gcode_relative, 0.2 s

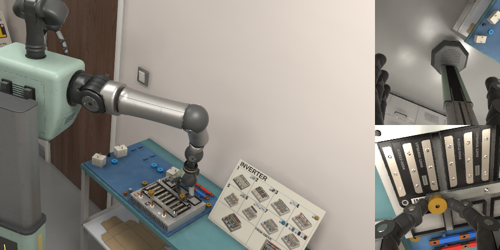R 306 -539 88, 4 9 -100, 51 86 9, 20, tips 0 -20 146, 23 103 129, 0 18 147, -23 101 131. L 438 209 547, 0 0 -100, 0 -100 0, 126, tips 0 76 145, 23 -74 147, 0 -74 147, -23 -74 147. Base. Camera -1084 -878 1239, 84 22 -49, 33 -93 14

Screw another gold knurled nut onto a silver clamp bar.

T1 G91 G1 X0.3 Y0.1 Z0.3 A-0.5 B-0.2 C-23.1 S5.3
T1 M100 (thumb) 0.0 0.7 -1.0
